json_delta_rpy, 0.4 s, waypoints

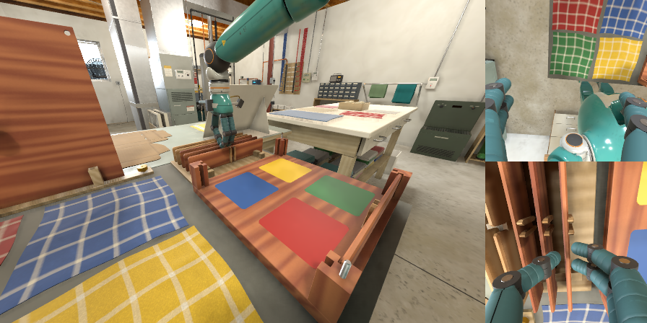R 599 -352 93, 0 0 -100, -100 4 0, 12, tips 0 -15 146, 12 14 146, -12 14 146. L 333 286 526, 0 0 -100, 0 -100 0, 126, tips 0 75 145, 12 -74 147, -12 -74 147. Base. Head -42 25. Camera 176 -62 258, 67 -61 -42, -67 -74 0

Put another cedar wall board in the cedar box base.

{"right": {"position": {"x": -0.4, "y": 0.1, "z": -23.5}, "thumb": {"thumb_x": 0.0, "thumb_y": -0.1, "thumb_z": -0.6}, "index": {"index_x": 0.0, "index_y": -0.7, "index_z": 0.1}, "middle": {"middle_x": 0.0, "middle_y": 0.2, "middle_z": 0.1}}, "left": {"position": {"x": 0.2, "y": 0.1, "z": -0.2}}, "base": {"forward": -0.1, "left": 0.1, "turn_left": 0.0}}
